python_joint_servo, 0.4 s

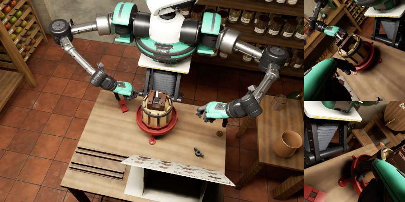R joints 94 70 -98 125 121 -68 -71, 303 -146 154, 0 0 -100, -46 89 0, 54, tips 15 12 124, 24 81 125, 6 81 125, -10 40 66, -22 40 59. L joints 102 67 -88 92 130 -94 -79, 422 271 273, 0 0 -100, 33 94 0, 90, tips 15 6 124, 24 -100 125, 6 -99 125, -10 -40 66, -22 -39 60. Torso joints 308. Base. Camera 1008 140 1146, -58 -12 -81, -21 98 0
right.servo_j([1.633, 1.213, -1.702, 2.183, 2.106, -1.194, -1.231])
right.gripper.move(0.054)
right.move_thumb(0.015, 0.012, 0.124)
right.move_index(0.024, 0.081, 0.125)
right.move_middle(0.006, 0.081, 0.125)
right.move_ring(-0.010, 0.040, 0.066)
right.move_little(-0.022, 0.040, 0.059)
left.servo_j([1.775, 1.169, -1.528, 1.613, 2.277, -1.642, -1.378])
left.gripper.move(0.090)
left.move_thumb(0.015, 0.006, 0.124)
left.move_index(0.024, -0.100, 0.125)
left.move_middle(0.006, -0.099, 0.125)
left.move_ring(-0.010, -0.040, 0.066)
left.move_little(-0.022, -0.039, 0.060)
torso.move(0.308)
base.move(0.000, 0.000, 0.000)

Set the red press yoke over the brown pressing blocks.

right.servo_j([1.491, 1.295, -1.859, 2.183, 1.975, -1.104, -1.490])
right.move_index(0.024, 0.082, 0.125)
right.move_middle(0.006, 0.082, 0.125)
right.move_little(-0.021, 0.039, 0.060)
left.servo_j([1.773, 1.169, -1.530, 1.613, 2.275, -1.641, -1.379])
left.move_thumb(0.016, 0.006, 0.124)
left.move_little(-0.021, -0.039, 0.060)
torso.move(0.309)
